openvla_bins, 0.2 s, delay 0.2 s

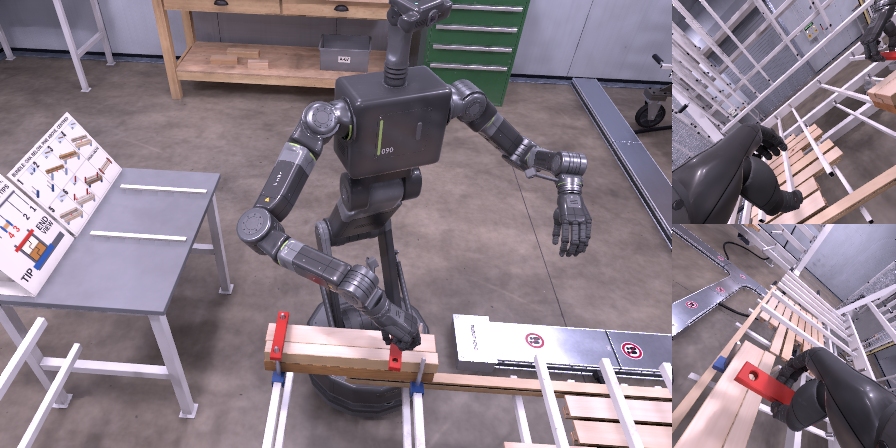R 148 284 1217, -3 75 66, 98 14 -12, 23, tips 15 27 124, 24 64 126, 6 65 125, -10 42 56, -22 42 51. L 593 58 1335, -5 93 36, 10 -36 93, 60, tips 15 -9 124, 21 -84 125, 4 -84 125, -12 -85 122, -27 -87 109. Base. Camera 1261, 2 -75 -66

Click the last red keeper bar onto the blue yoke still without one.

128 128 128 128 128 128 20 128 128 128 128 128 128 128 128 128 128 128 128 128 128 128 128 128 128 128 128 128 158 128 128 128 128 128 128 128 128 128 128 128 128 128 128 128 126 136 134
